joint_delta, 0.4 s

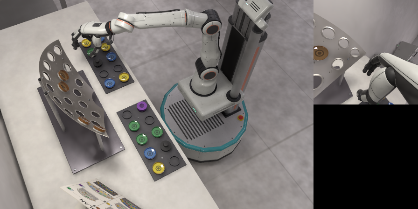R joints 18 -1 86 -40 48 36, 676 -243 1029, 40 -10 -91, 58 -74 33, 64, tips 21 24 176, 34 109 178, 9 109 178, -14 57 94, -30 56 84. Torso joints 203. Base. Camera 887 903 2254, -26 -47 -84, -88 48 0

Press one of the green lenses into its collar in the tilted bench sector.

R585581406566654264500t500500500i500500500r500500500l500500500 B500500500
